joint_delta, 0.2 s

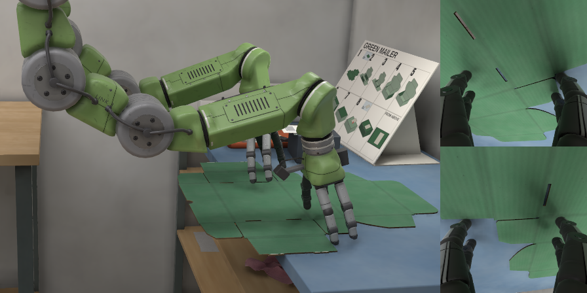R joints -1 5 43 57 41 -109 -54, 618 -162 25, 26 10 -96, -3 100 9, 126, tips 19 -73 147, 18 73 147, -18 73 147, -18 -73 147. L joints -1 10 26 74 149 124 21, 583 138 25, 18 -21 -96, 50 86 -9, 126, tips 19 73 147, 18 -73 147, -18 -73 147, -18 73 147. Torso joints 737. Base. Camera 94 -1412 531, 22 94 -27, 97 -22 5

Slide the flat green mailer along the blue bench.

R502471554520545421500485t500512500i500488500m500488500r500512500 L492516537482455569421493t500492500i500504500m500504500r500496500 B500500500
